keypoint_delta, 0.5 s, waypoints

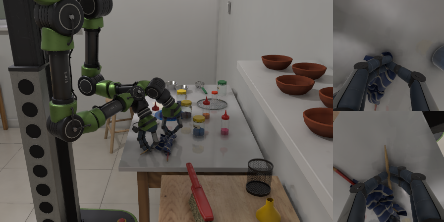R -85 712 1351, 0 100 0, -80 0 60, 2, tips 0 -10 144, 12 9 145, -12 9 145. L 17 705 1483, 0 100 0, 100 0 5, 0, tips 0 4 141, 12 -2 143, -12 -7 144. Base. Camera 728, 0 37 93, 100 1 0

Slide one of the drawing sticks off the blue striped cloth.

R500503500497501503504501498t500510496i500492497m500491496 L506491509499501501499501501t500487493i500507497m500513494 B500500500
